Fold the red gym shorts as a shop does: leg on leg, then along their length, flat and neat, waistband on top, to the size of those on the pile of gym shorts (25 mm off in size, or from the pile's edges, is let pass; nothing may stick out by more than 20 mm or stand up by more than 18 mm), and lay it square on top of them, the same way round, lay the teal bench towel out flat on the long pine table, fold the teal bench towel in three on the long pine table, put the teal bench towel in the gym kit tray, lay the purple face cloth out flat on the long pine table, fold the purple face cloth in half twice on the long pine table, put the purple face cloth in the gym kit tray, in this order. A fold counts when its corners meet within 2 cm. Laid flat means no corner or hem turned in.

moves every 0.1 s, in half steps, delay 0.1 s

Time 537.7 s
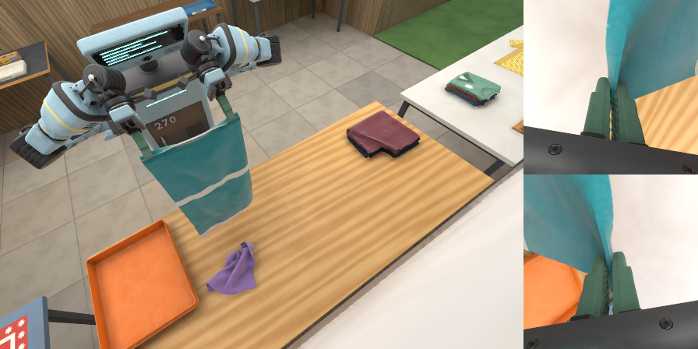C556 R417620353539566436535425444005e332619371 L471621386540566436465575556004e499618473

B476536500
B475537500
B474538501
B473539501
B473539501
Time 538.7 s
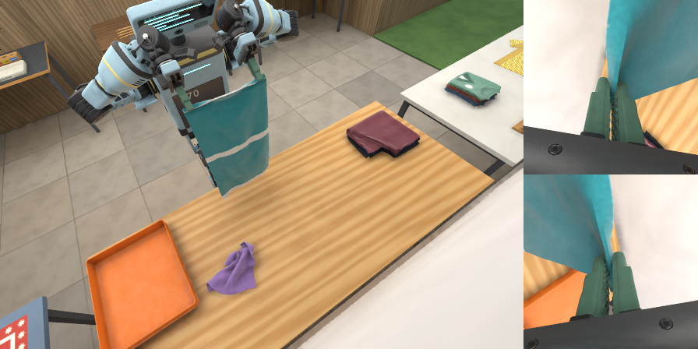C556 R438620398539566436535425444005e352619415 L491621431540566436465575556004e519618517

B480529501
B482526500
B484523500
B487519500
B489516500
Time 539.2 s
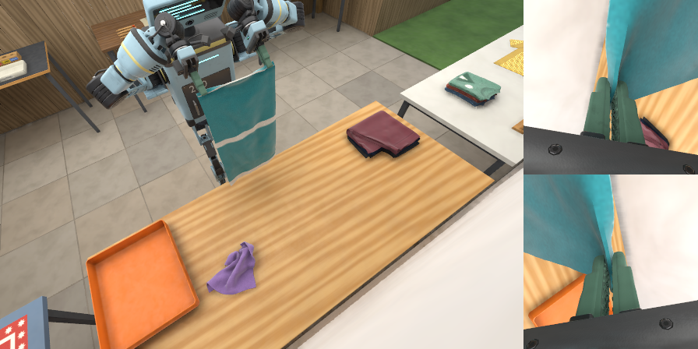C556 R445620414539566436535425444005e359619430 L498621447540566436465575556004e525618533

B492512500
B495508500
hold
hold
hold
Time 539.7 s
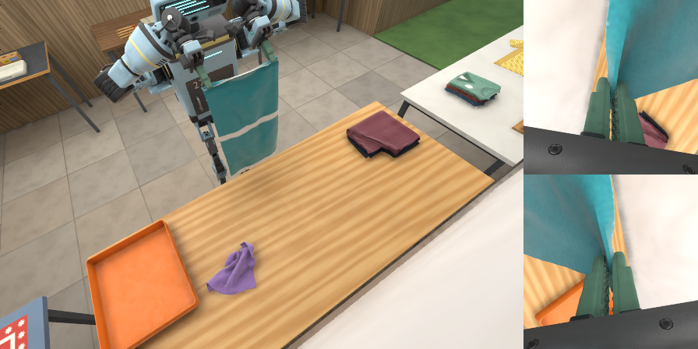C556 R448620420539566436535425444005e361619434 L501621452540566436465575556004e527618537

hold
hold
hold
L500500500
hold
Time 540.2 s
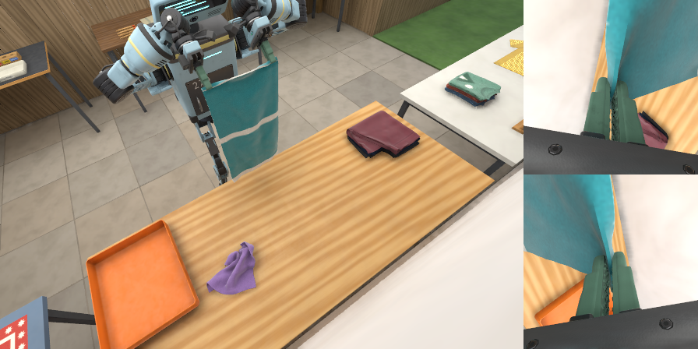C556 R448620419539566436535425444005e361619434 L501621452540566436465575556004e527618537

hold
R500500500
hold
hold
L500500500
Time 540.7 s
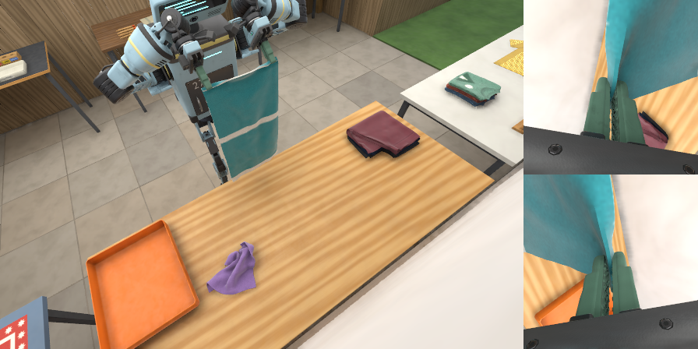C556 R448620419539566436535425444005e361619434 L501621452540566436465575556004e527618537

hold
hold
hold
hold
hold
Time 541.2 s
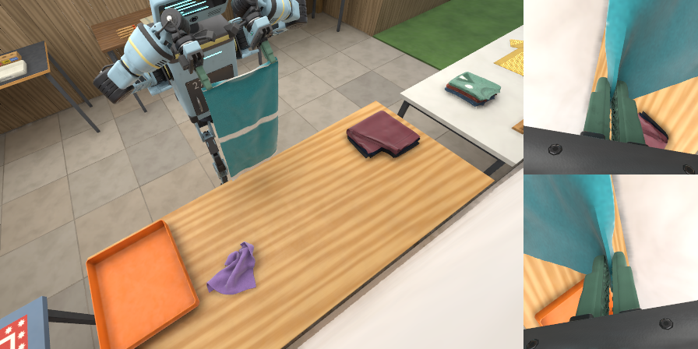C556 R448620419539566436535425444005e361619434 L501621452540566436465575556004e527618537

hold
hold
hold
hold
hold
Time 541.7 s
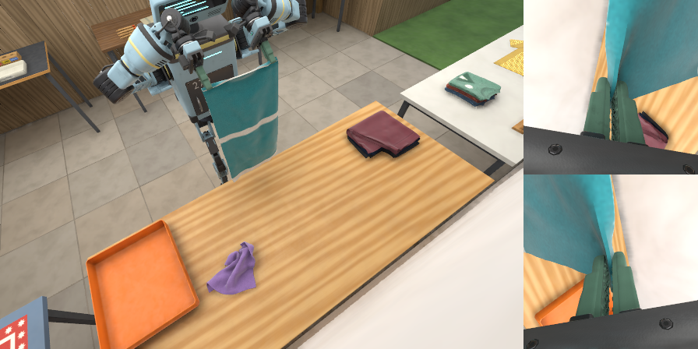C556 R448620419539566436535425444005e361619434 L501621452540566436465575556004e527618537

hold
hold
hold
hold
hold
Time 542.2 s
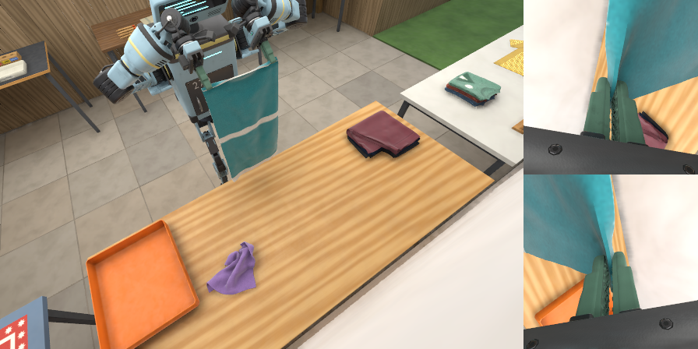C556 R448620419539566436535425444005e361619434 L501621452540566436465575556004e527618537

R496502507 L496500507500500500500
R489504514502500501500 L490502515
R485502521 L488502523500500500500
R484502525 L487502525502500501500
R483504527502500501500e484486507 L484502525
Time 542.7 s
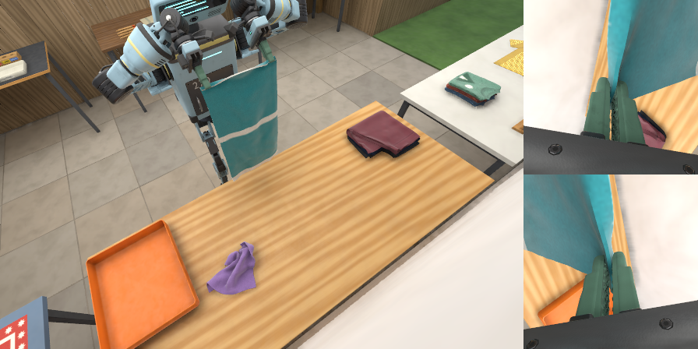C556 R445621422539567437536426443005e359619434 L499621455540566437465575556004e528618538

R483506527e479478511 L481502526502500501500
R483504527503502502500e485482509 L482502529502500501500e499484516
R484502525e491490506 L483504527503500502500e500476523
R486500526502500501500e489488507 L486502526e499482521
R485502524502500501500e486486508 L487504525502502501500e501492513
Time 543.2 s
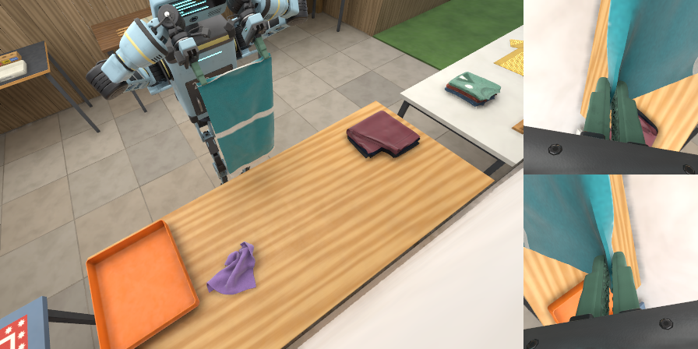C556 R441622430538569438536427442005e355615436 L494622462539569438464573558004e528614542

R487502520502500501500e487484509 L487502520e501492513
R489504517e490488508 L489504517502500501500e500490512
R494500513502500501500e494490506 L494498510e496490510
hold
R501502498
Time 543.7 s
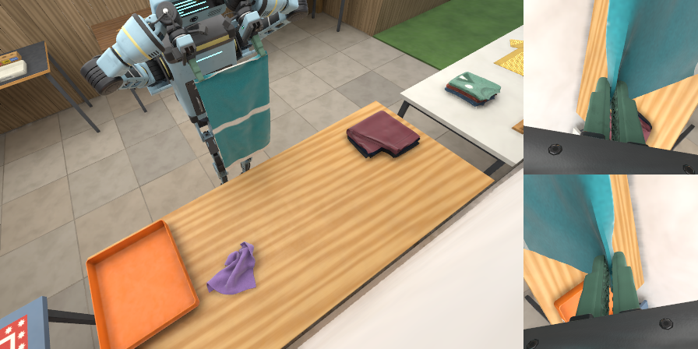C556 R438622434537570439537428441005e353612437 L491623467538569439463572559004e528613544

hold
hold
hold
R499500502 L499498502
R499500502 L497498501
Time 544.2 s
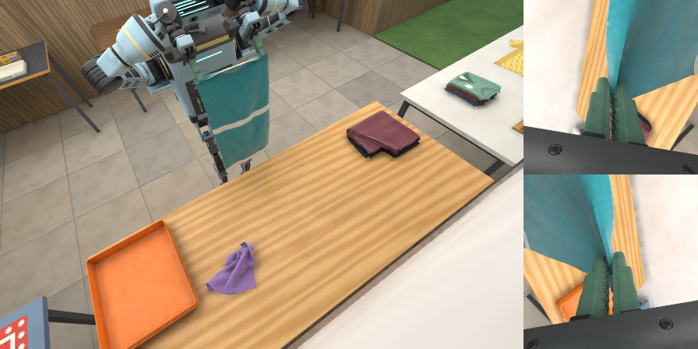C556 R438622434537570439537429440005e353612437 L492623467538570439463572559004e528613544

hold
hold
hold
hold
hold
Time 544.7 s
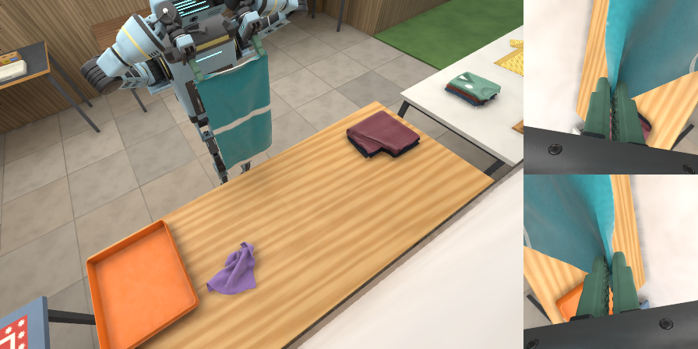C556 R438622434537570439537429440005e353612437 L491623467538570439463572559004e528612544

hold
hold
hold
hold
hold
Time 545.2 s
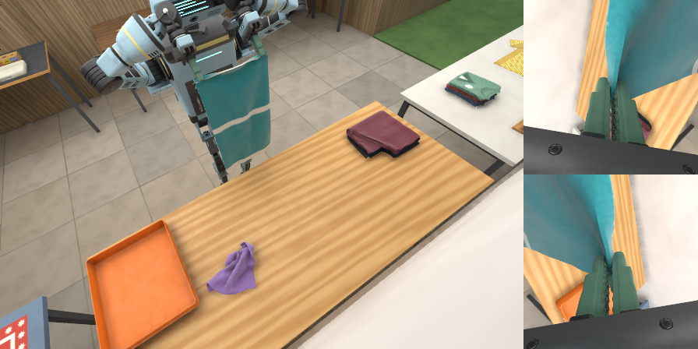C556 R438622434537570439537429440005e353612437 L491623467538570439463572559004e528612544

R504510493 L506510494
R508520486 L510518487
R512526481 L514524481
R513524480 L515524479
R513528480 L514528478500500500500
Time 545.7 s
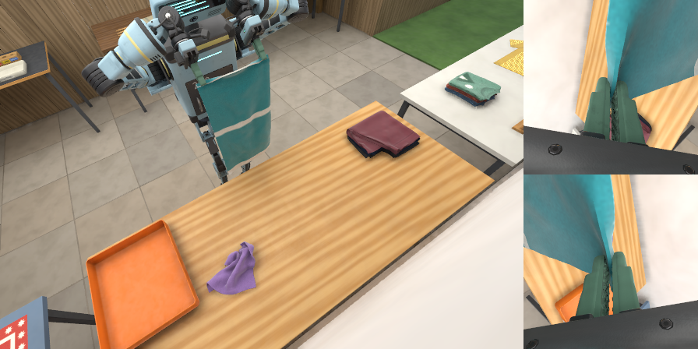C556 R440626431537570439537429440005e354615436 L493627464538570439463572559004e529615543

R513528480 L512532477
R512532477502500501500 L514532478502500501500
R513534472 L515534476
R515536472503500502500 L516534475502500501500
R515536472 L516534475502500501500
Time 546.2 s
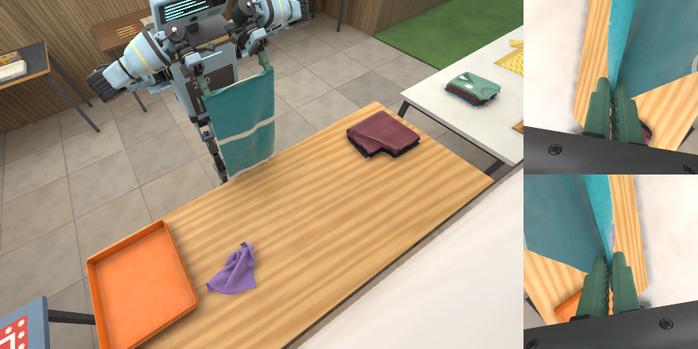C556 R444635425536571440537430440005e355621433 L497635457537571440463571560004e531621540

R515536472502500501500 L515534472502500501500
R515534472503500499500 L515536472503500502500
R517534473504500500500 L516534470
R520532472503500502500e509512496 L516534470502500501500e502514489
R520534472 L515536472502500501500e501512491
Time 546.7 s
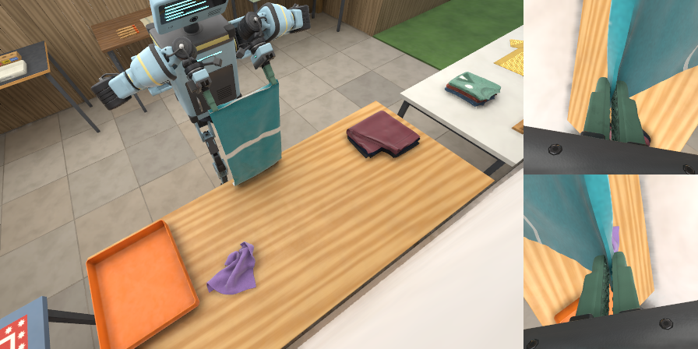C556 R448644417535573442538432437005e357626431 L501645450536573442462569562004e531626537

R518534471502500501500 L517536473502500501500
R515536472 L519538474502500501500
R517536473502500501500 L519536474502500501500
R518534476 L517536473
R516534475502500501500 L514534474502500501500
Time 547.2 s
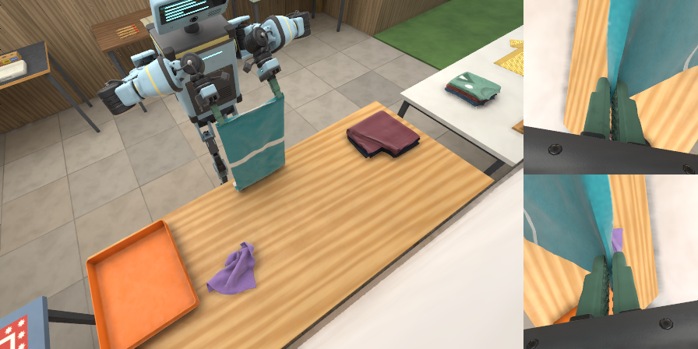C556 R453654409534575443539434436006e360631429 L506655442535574443461567563004e532631534

R515530476 L514530474502500501500
R517530477502500501500 L515528476502500501500
R515526479 L514528478502500501500
R513526482502500501500 L514526478502500501500
R509522482 L512522481
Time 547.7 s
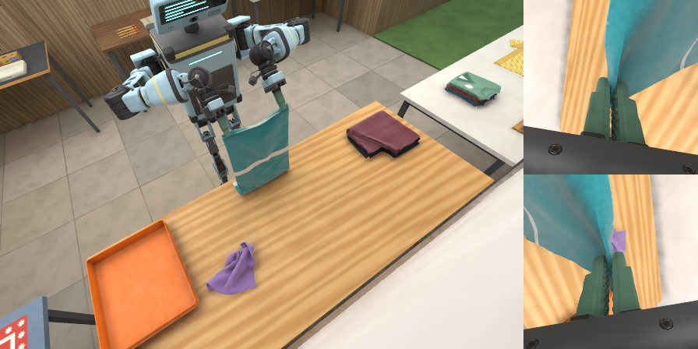C556 R457662403533576444540435435006e363635428 L510663435535576444460566564004e531635531

R508518484 L510518485502500501500
R505512492 L505510492
hold
hold
hold
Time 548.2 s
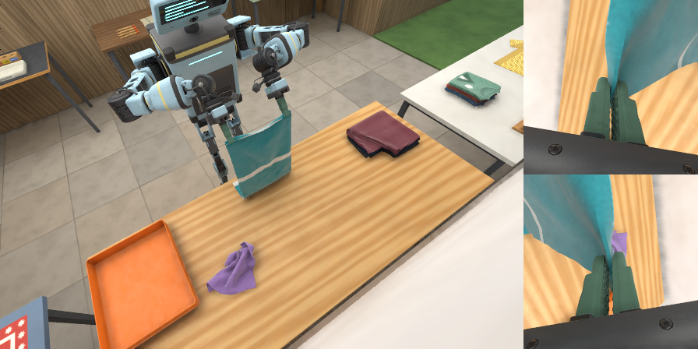C556 R459665401533576445540435435006e364637428 L512666433534576445460565565004e531637529

hold
hold
hold
hold
hold
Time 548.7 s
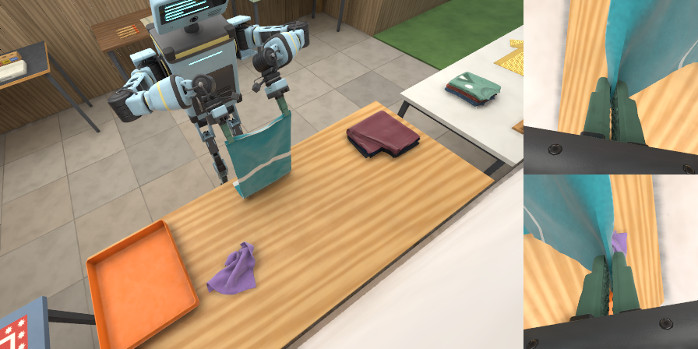C556 R459665401533576445540435435006e364637428 L512666433534576445460565565004e531637529

hold
R500500500502500501500 L500500500502500501500
hold
hold
hold
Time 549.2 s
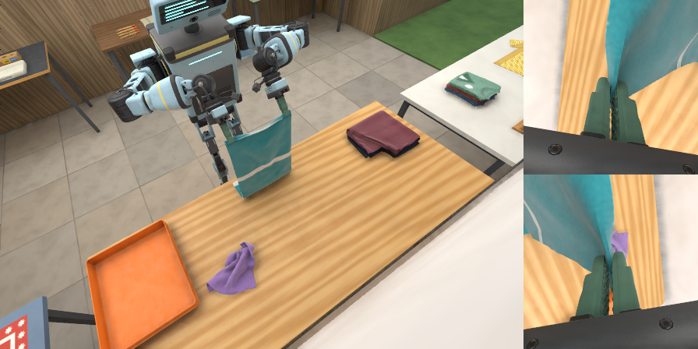C556 R459665401533577445540436434006e364637428 L512666433534577445460564565004e531637529

hold
hold
hold
hold
hold
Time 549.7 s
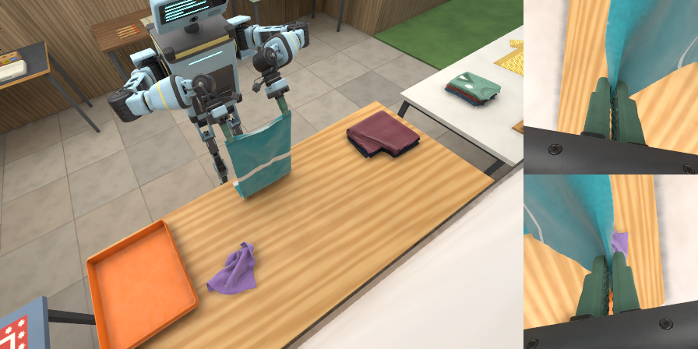C556 R459665401533577445540436434006e364637428 L512666433534577445460564565004e531637529

hold
hold
hold
hold
hold
hold
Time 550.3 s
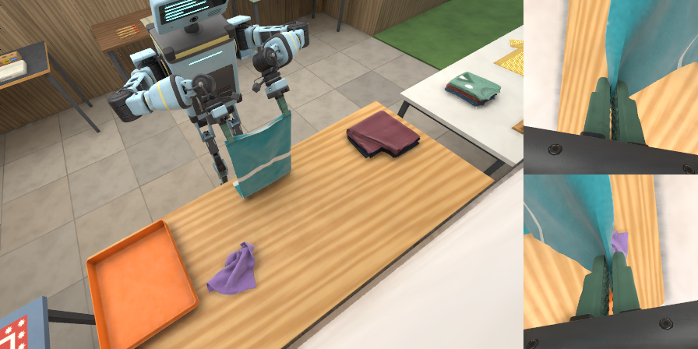C556 R459665401533577445540436434006e364637428 L512666433534577445460564565004e531637529

hold
R506510490 L506514490
R514522478 L514528478
R517534468e513512499 L516536470
R520536465 L517534468
R520538465 L521538466
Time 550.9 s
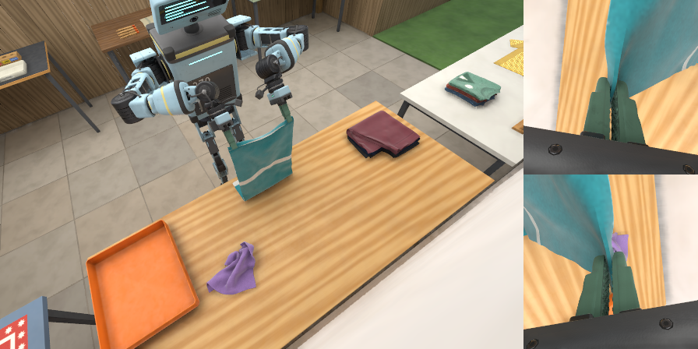C556 R462672395533577445540436434006e367639427 L515672427534577445460564565004e529641526

R521540466 L525540464e491518485
R523544463 L527542460e488518481
R527548460 L525544459e485522479
R525552459 L527550460
R527546458 L526546462
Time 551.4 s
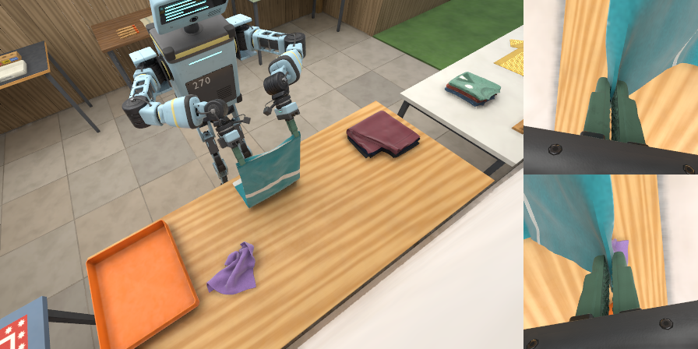C556 R469684384533577445540436434006e375646428 L522684416534577446460564565004e526647520

R527550458 L528548463
R527550458 L527546460
R527548458 L525544457
R525546459 L525542457
R524544461 L523540460
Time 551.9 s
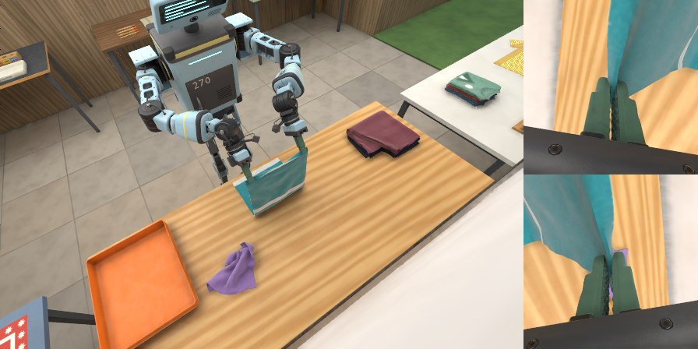C556 R476697373533577445540436434006e386654431 L529697405534577446460564565004e518654512

R522540462 L521538463
R521538463 L518538464
R518536467 L516536467
R517532473 L514534471
R515526479 L513530475
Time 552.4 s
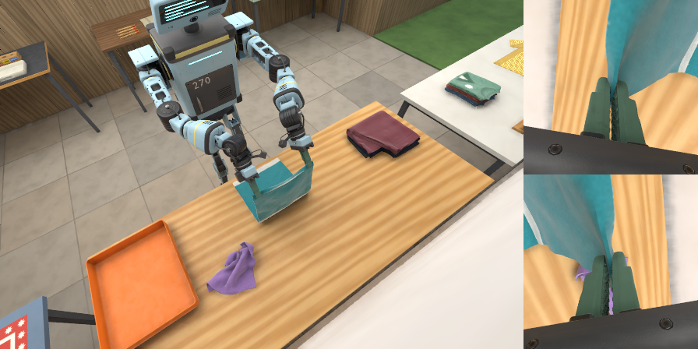C556 R481707364533577445540436434006e399661437 L534707396534577445460564565004e504661502

R510514487 L507520485
hold
hold
hold
R500502500
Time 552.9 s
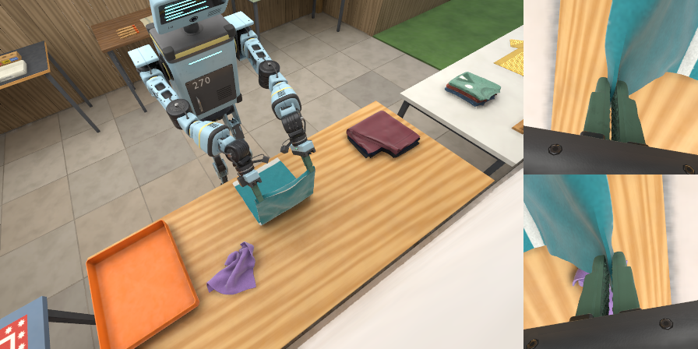C556 R482709362533577445540436434006e404662441 L535709394534576445460564565004e496662499

hold
L500500500
hold
L500500500
hold
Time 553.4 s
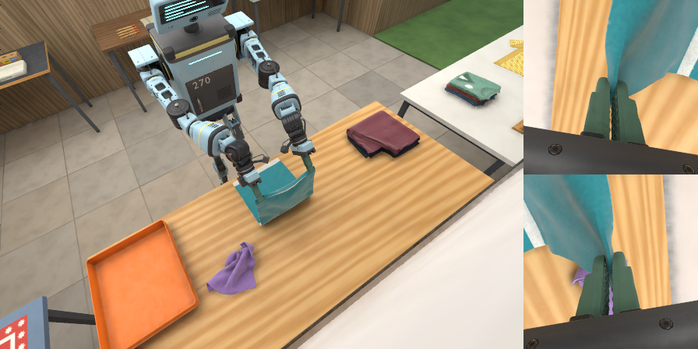C556 R482709362533577445540436434006e404662441 L535710394534577445460564565004e495662498

hold
hold
hold
hold
hold
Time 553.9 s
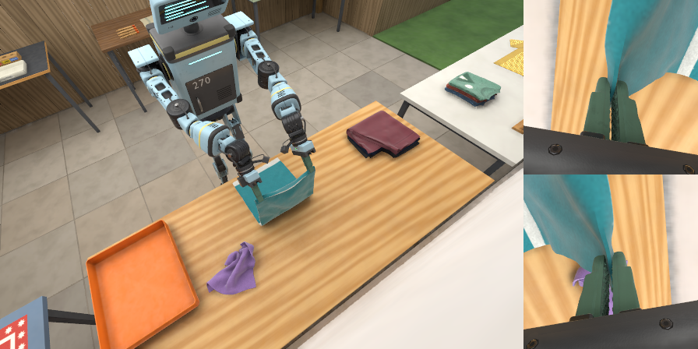C556 R482709362533577445540436434006e404662441 L535710394534577445460564565004e495662498

hold
hold
hold
hold
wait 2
R499500502
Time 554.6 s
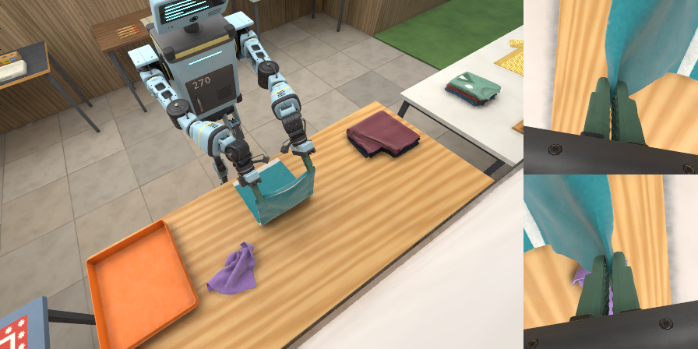C556 R482709362533577445540436434006e404662441 L535710394534577445460564565004e495662498

R498500503 L498500503 B502500500
R497500505 L497500505 B503500500
R497500505 L499502506 B504500500
R496502507 L495500508 B505500500
R494498510 L493498512 B506500500
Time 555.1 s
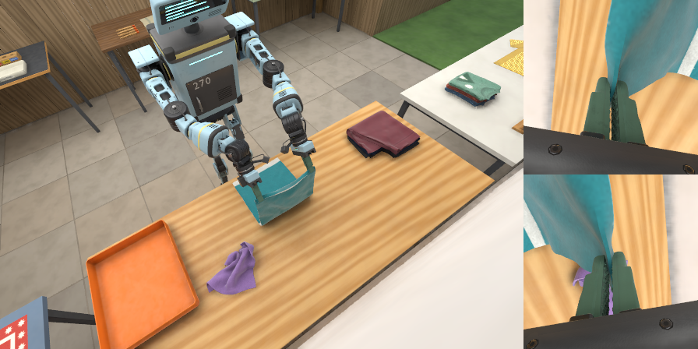C556 R482709362533577445540436434006e401662437 L535710394534576445460564565004e503662500

R493498512 L492500514 B507500500
R490500515 L490502515 B508500500
R489502517e468492483 L492502516 B509500499
R489502517 L491500518e534490521 B510499499
R488500519 L487500520e531490522 B511499500
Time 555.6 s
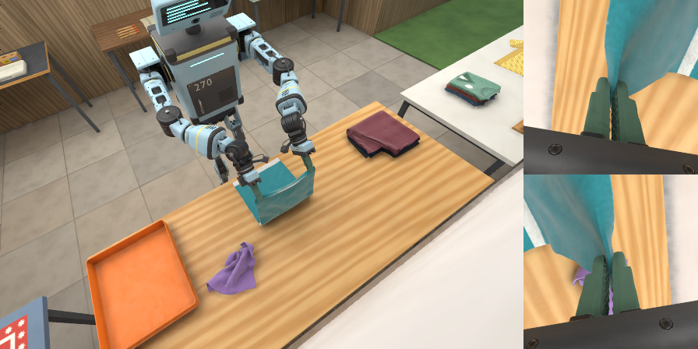C556 R482709362533577445540436435006e395661428 L535710394534576445460565565004e514661501

R487500520 L486500522e528494522 B512500500
R486498522 L486498522e527494521 B513500500
R487502525 L488502523e525496520 B514500499
R487502525 L487502525e524496522 B515500499
R485498524 L484500525 B515500500
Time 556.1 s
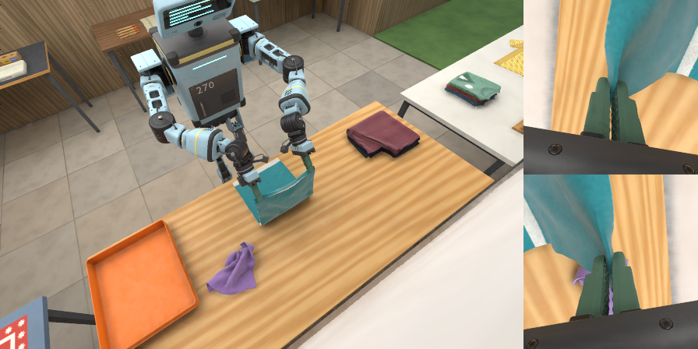C556 R482709362533577445540436434006e391660419 L535710394534576445460565565004e525660501

R486500527500498500500 L483500527 B516500500
R482504529 L484504530 B516500500
R483500527 L483500527 B516500499
R485498528 L483500527 B517500499
R482500529 L481500531 B517500499
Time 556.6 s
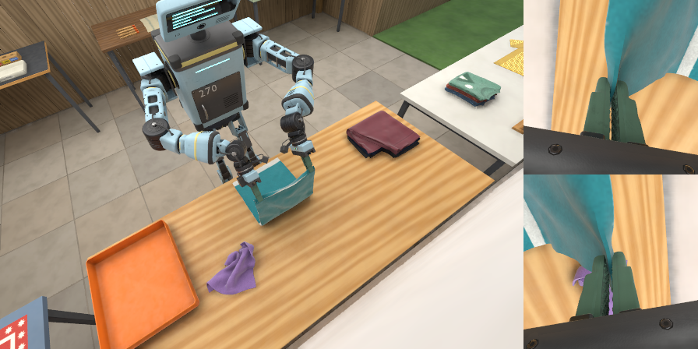C556 R482709362533577445540436435006e388659409 L535710394534576445460565565004e536659499

R482500529 L484500530 B517500500
R482500529 L484500530 B517500500
R484500530e480492495 L482500529 B517500500
R484500530e482490496 L484502530e515492518 B517500499
R482500529 L484502530 B517500499
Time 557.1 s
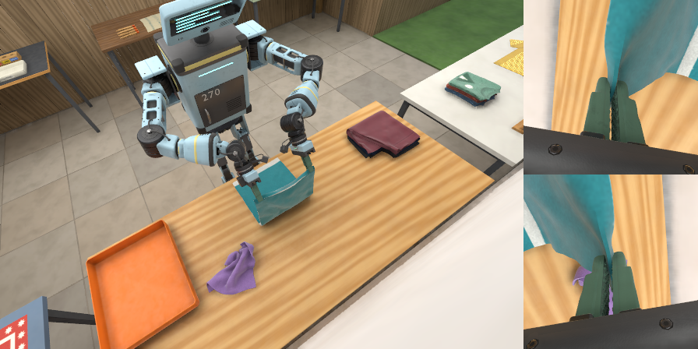C556 R482709362533577445540436435006e387658400 L535710394534576445460564565004e545659496

R482500529 L482498529 B517500500
R484502530 L482502529 B516500500
R485502528 L485500528 B516500500
R486498527 L484498526 B515500499
R485500524 L484500526 B515500499
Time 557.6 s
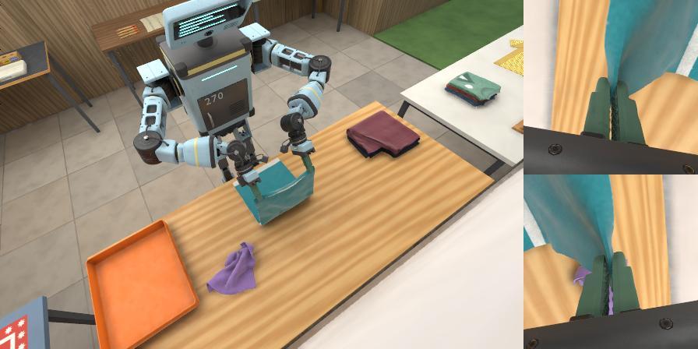C556 R482709362533577445540436435005e387658392 L535709394534576445460564565004e553658492

R485500524 L485502524 B514500500
R486500522 L486500522 B513500500
R489500521 L487500520 B512499500
R487500520 L489500521 B512499500
R487500518 L488500519 B511500500
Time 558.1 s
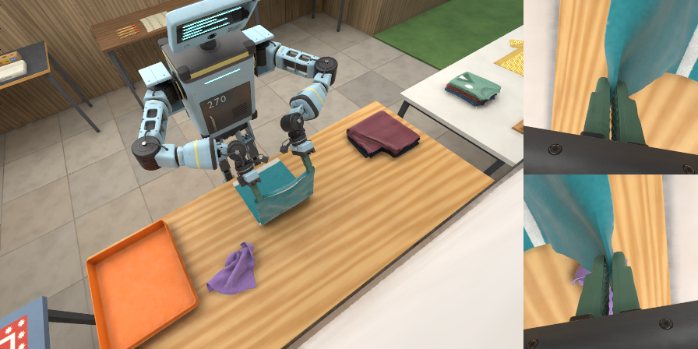C556 R481709362533577445540436435005e387658386 L535710394534576445460564565004e558658489

R491500515 L490500517 B510500499
R492500516 L492500516 B508500499
R493500515 L493500515 B507500500
R493500512 L491500511 B506500500
R495500509 L495500509e502492501 B506500500
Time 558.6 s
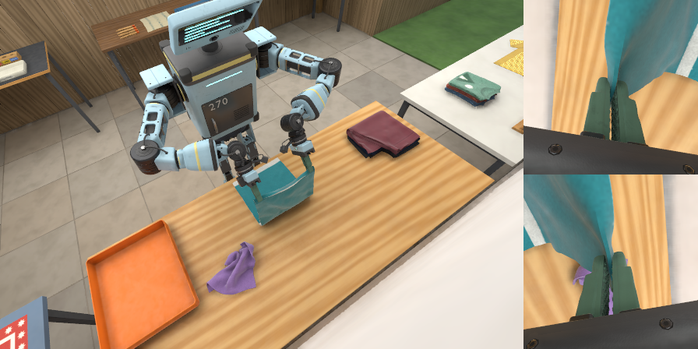C556 R481709362533577445540436435005e387658382 L534710394533576445461564565004e561658487

R496500507 L496500507 B505500500
R498500503e497492501 L497500505
R498498503 B501500500
R498498503
hold
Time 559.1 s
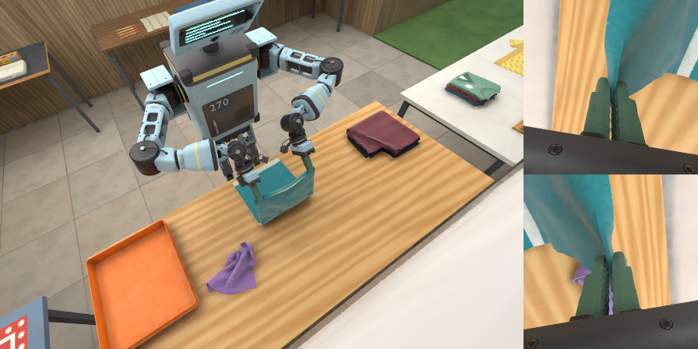C556 R481709362533577445540436435005e388657381 L534709394533576445461564565004e562657486

hold
hold
hold
hold
hold
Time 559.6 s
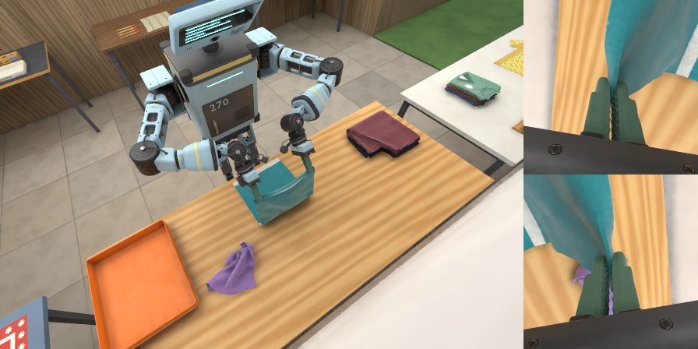C556 R481709362533577445540436435005e388657381 L534710394533577445461564566004e562657486

hold
hold
hold
R500498500 L500498500
hold
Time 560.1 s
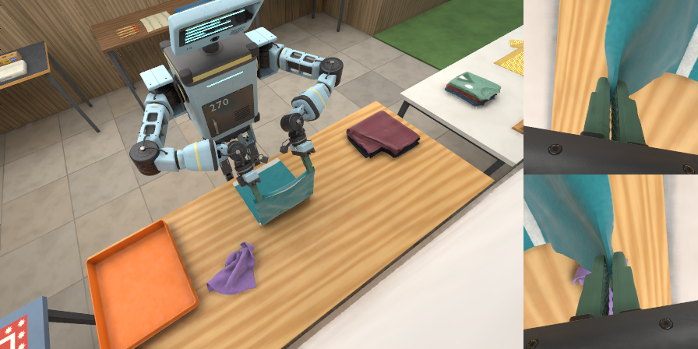C556 R481709362533577445540436434005e388657381 L534710394533577445461564566004e562657486

R500496500e500504493 L500496500e507504497
Re500510488 Le510510495
Re500516484 Le514516492
R501490498e500514484 Le514514492
Re502520482 L500496500e515518491
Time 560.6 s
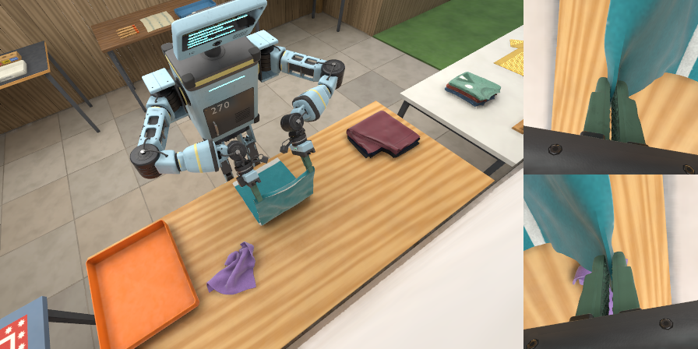C556 R481709362533577445540436434005e388660378 L534709394533577445460564566004e565660484

Re503522480 Le516522489
Re503524480 Le516526489
Re504528482 Le515528488
Re504528482 Le515528488
Re506532483 Le513530487
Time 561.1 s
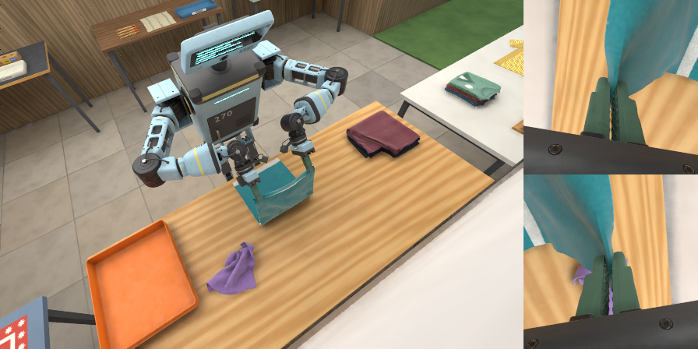C556 R481709362533577445540436434005e388667373 L535709394533577445460564566004e569668481

R500498500e507532485 Le512532488
Re506528487 Le509528489
Re506530490 Le506530490
R500500500e505526491 L500500500e505526491
Re507522493 Le505522491
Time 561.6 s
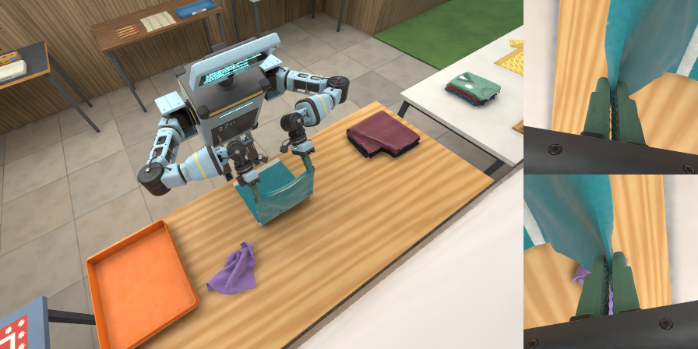C556 R481709362533577445540436435005e390675369 L534709394533576445461564565004e571675478

R500504500e507528493 L500504500e504528490
Re506528494 Le502526489
Re508524495 Le502524492
Re508524495 L500500500e502524492
R500500500e507522497 Le501524491
